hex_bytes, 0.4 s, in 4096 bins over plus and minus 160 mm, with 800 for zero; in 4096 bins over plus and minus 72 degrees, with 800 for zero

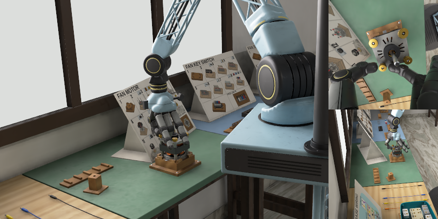R -42 605 1679, 0 100 0, 47 0 -88, 25, tips 0 -26 158, 30 124 157, 0 23 160, -30 121 160. Base. Camera 1524, -2 29 96, 100 6 0

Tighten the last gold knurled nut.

8008008008008017CED558008008008008008008008008008008017F9800800800
